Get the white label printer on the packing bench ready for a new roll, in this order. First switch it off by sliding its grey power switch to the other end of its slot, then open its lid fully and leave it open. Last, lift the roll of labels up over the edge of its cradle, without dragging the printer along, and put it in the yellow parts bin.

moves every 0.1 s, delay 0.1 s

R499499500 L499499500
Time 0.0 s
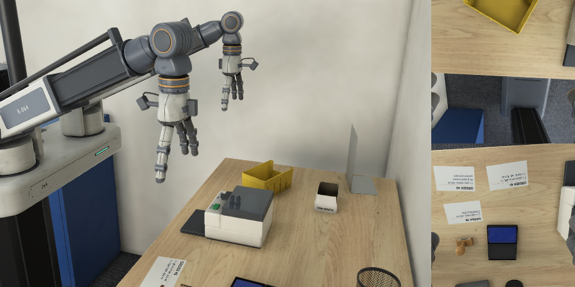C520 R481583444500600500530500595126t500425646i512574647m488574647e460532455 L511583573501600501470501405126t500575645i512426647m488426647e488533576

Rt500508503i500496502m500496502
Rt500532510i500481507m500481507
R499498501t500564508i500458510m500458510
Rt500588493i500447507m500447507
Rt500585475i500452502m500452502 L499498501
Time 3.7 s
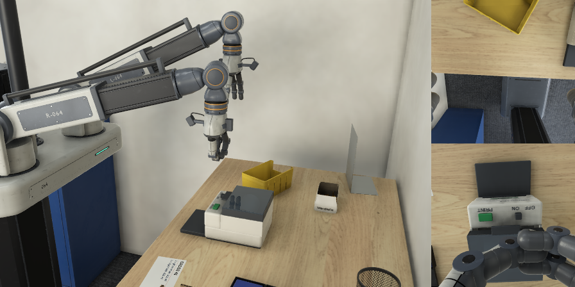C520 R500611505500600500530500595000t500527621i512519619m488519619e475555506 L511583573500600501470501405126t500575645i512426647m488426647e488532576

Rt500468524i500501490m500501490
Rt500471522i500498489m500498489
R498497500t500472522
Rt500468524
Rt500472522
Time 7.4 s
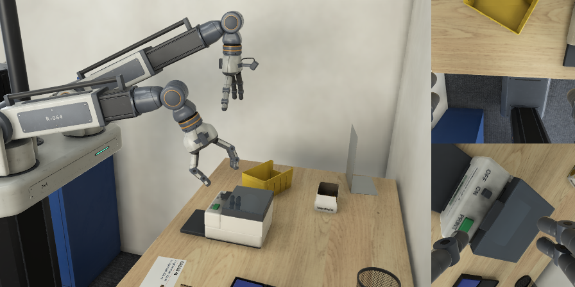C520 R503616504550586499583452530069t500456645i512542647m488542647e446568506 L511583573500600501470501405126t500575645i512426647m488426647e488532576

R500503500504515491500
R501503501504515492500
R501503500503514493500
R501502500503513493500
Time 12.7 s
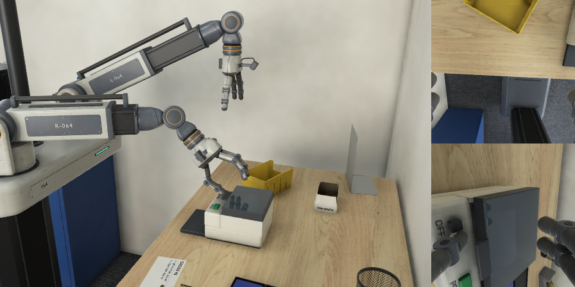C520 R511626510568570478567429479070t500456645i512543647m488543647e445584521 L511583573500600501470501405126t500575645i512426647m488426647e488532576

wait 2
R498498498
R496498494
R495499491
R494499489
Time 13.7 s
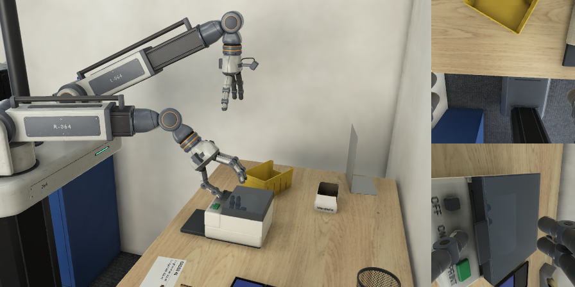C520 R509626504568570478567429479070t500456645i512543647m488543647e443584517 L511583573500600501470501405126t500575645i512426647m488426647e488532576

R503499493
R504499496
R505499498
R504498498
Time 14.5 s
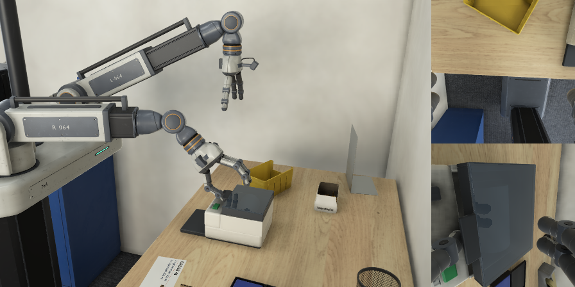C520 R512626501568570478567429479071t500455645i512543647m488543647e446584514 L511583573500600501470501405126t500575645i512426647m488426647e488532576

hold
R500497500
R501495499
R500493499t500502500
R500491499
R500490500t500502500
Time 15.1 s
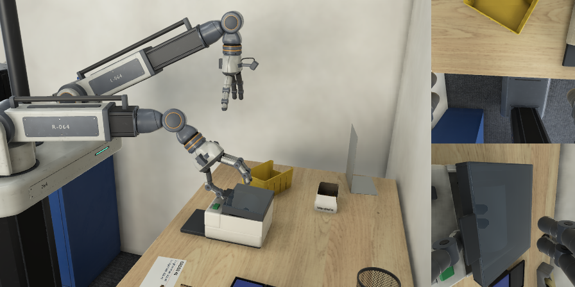C520 R513625501568570478567429479070t500456645i512543647m488543647e446582514 L511583573500600501470501405126t500575645i512426647m488426647e488532576

R500490500
R501489500
R502487499
R502486498
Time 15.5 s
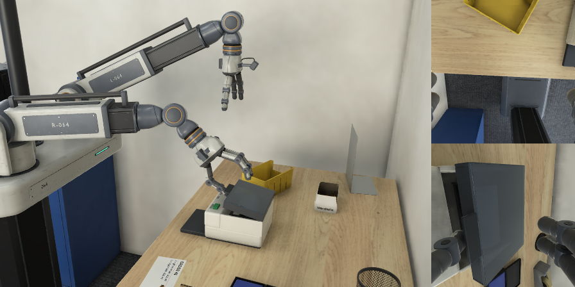C520 R513621500568570478567429479069t500457646i512543647m488543647e447579514 L511583573500600501470501405126t500575645i512426647m488426647e488532576

R503486498
R504486499t500499500
R505488499
R503492500
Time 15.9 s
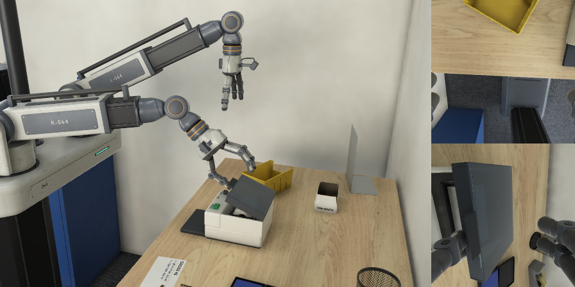C520 R515615500568570478567429479069t500456646i512543647m488543647e449574513 L511583573500600501470501405126t500575645i512426647m488426647e488532576

R500496500
hold
hold
R501496499
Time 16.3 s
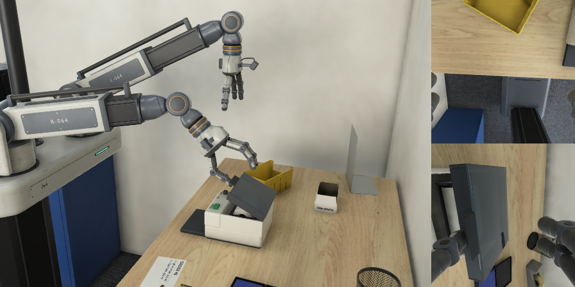C520 R516614500568570478567429479070t500456646i512543647m488543647e450574513 L511583573500600501470501405126t500575645i512426647m488426647e488532576

R504492498
R506489498
R507487497
R508486497
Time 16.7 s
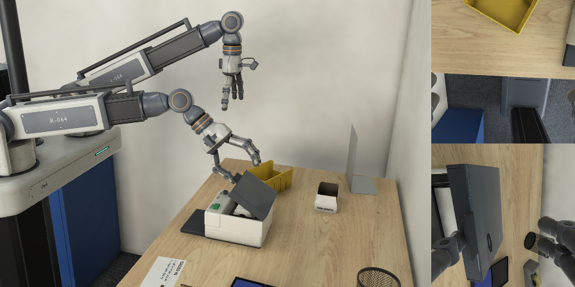C520 R518611499568570478567429479070t500456646i512543647m488543647e451572513 L511583573500600501470501405126t500575645i512426647m488426647e488532576

R509485497
R510486497
R510487496
R511489495
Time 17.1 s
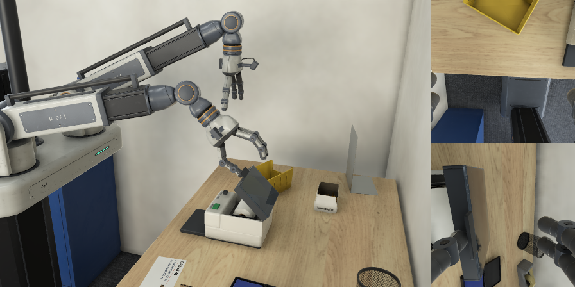C520 R523605498568570478567429479070t500456646i512543647m488543647e456567512 L511583573500600501470501405126t500575645i512426647m488426647e488532576

R512490495
R513490495
R513491494
R513492494500500500500
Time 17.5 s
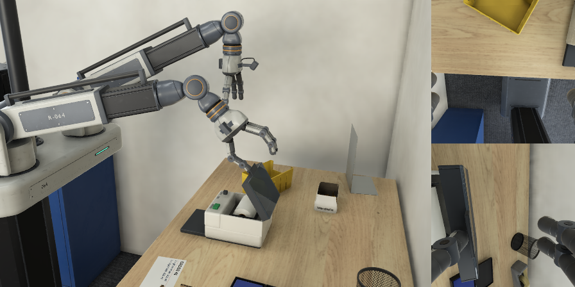C520 R529601495568570478567429479070t500456646i512543647m488543647e463563509 L511583573500600501470501405126t500575645i512426647m488426647e488532576

R514493495
R514494495
R514494495
R514495495
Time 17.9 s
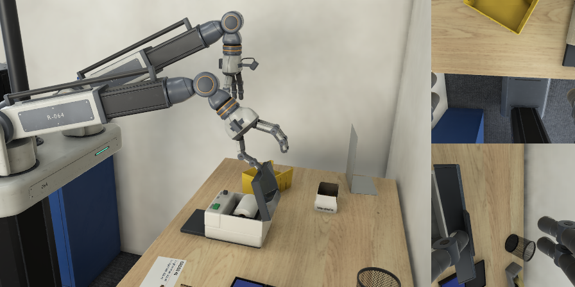C520 R535599493567571478567429479070t500456646i512543647m488543647e469561508 L511583573500600501470501405126t500575645i512426647m488426647e488532576

R513496496
R512498496
R511499496
R510499496
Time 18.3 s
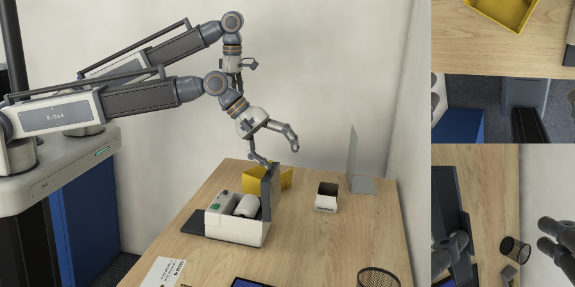C520 R542599491567570478567429479070t500456646i512543647m488543647e476560506 L511583573500600501470501405126t500575645i512426647m488426647e488532576

R508499496
R508499497
R508499497
R507500497
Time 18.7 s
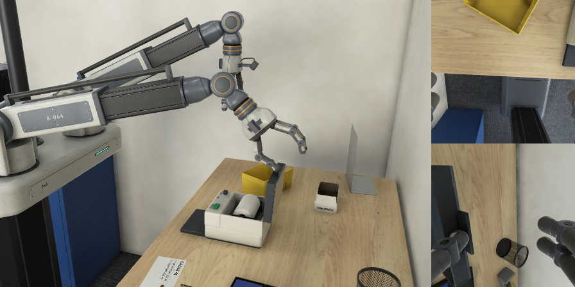C520 R546599490568570478567429479070t500456646i512543647m488543647e479560505 L511583573500600501470501405126t500575645i512426647m488426647e488532576

R505500498
R502500499
R500499500
hold
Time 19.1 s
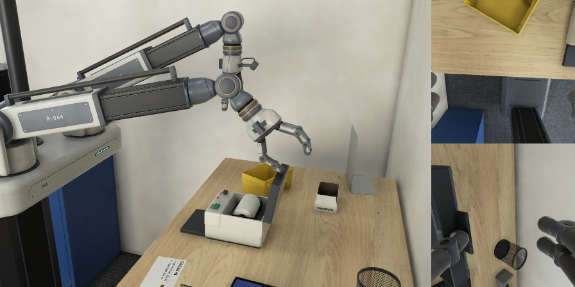C520 R548599489568570478567429479070t500456646i512543647m488543647e482560504 L511583573500600501470501405126t500575645i512426647m488426647e488532576

hold
R501499499
R504499498
R505500498
R505500498
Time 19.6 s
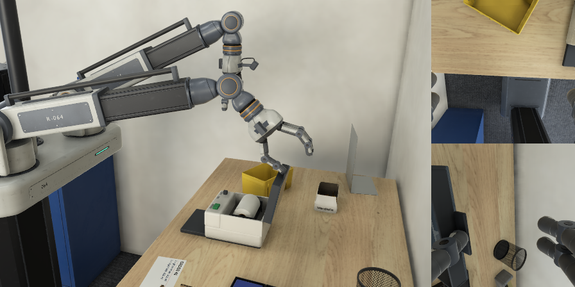C520 R550599489567571478567429479071t500455645i512543647m488543647e484561504 L511583573500600501470501405126t500575645i512426647m488426647e488532576

R505501498
R505502497t500502500
R503501498
L499499500
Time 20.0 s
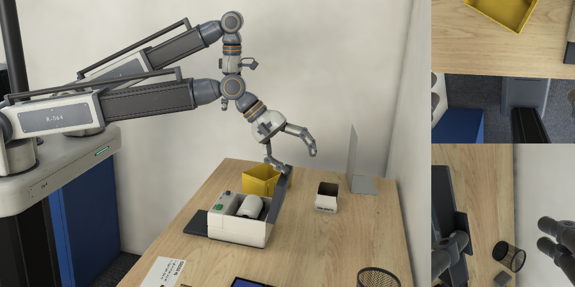C520 R551600488567571478567429479070t500456645i512543647m488543647e485561503 L511583573500600501470501405126t500575645i512426647m488426647e488532576

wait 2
R497496500
R494492501
R491489501
R488488500
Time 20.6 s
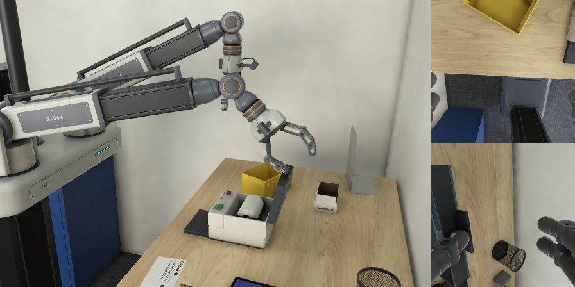C520 R551599488568570478567429479069t500456645i512543647m488543647e485560503 L511583573500600501470501405126t500575645i512426647m488426647e488532576

R485487498t500499500
R483487497
R480487495
R478488493
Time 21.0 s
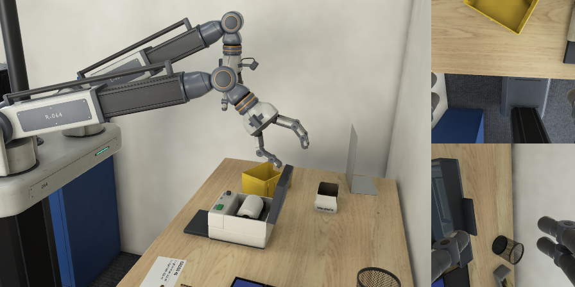C520 R544593487568570478567429479070t500456645i512543647m488543647e477555502 L511583573500600501470501405126t500575645i512426647m488426647e488532576

R475489489
R473490485
R471491482
R470492479
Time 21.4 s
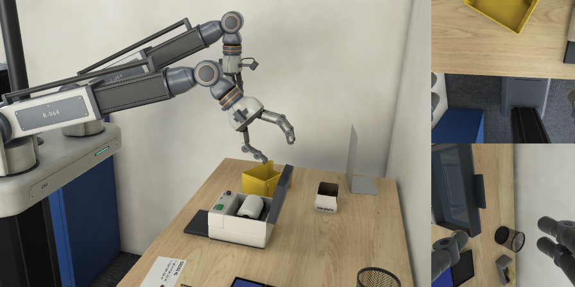C520 R533589482568570478567429479070t500456645i512543647m488543647e466552497 L511583573500600501470501405126t500575645i512426647m488426647e488532576

R468494476
R466496472
R465498469
R466499467
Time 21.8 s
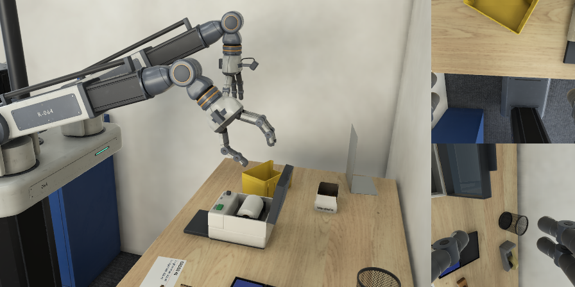C520 R522588472568570478567429479070t500456645i512543647m488543647e457552490 L511583573500600501470501405126t500575645i512426647m488426647e488532576

R467500466
R468500465
R469500465
R471500466
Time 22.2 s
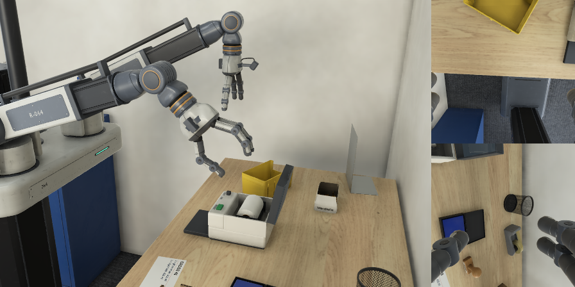C520 R506588455568570478567429479070t500456645i512543647m488543647e441553476 L511583573500600501470501405126t500575645i512426647m488426647e488532576

R474500468
R476499470
R479500474
R483500479
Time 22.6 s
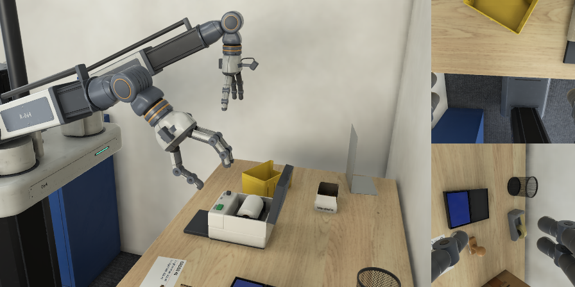C520 R497588442568570478567429479070t500456645i512543647m488543647e435553467 L511583573500600501470501405126t500575645i512426647m488426647e488532576

R490500489
R496499497
hold
hold
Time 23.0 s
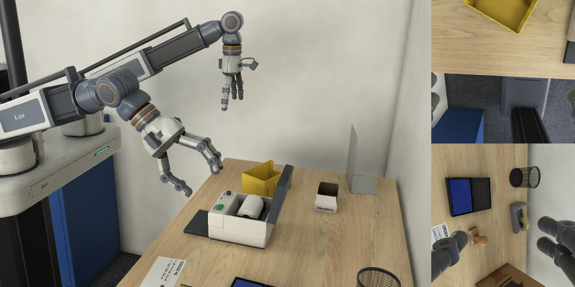C520 R493589436568570478567429479070t500456645i512543647m488543647e431554463 L511583573500600501470501405126t500575645i512426647m488426647e488532576

L500502495500503499500t500492500i500509500m500509500
L501505489500507499500t500488500i500512500m500512500
R499499500 L501507485500509499500t500489500i500511500m500511500
L500508483501511499500t500491500i500511500m500511500
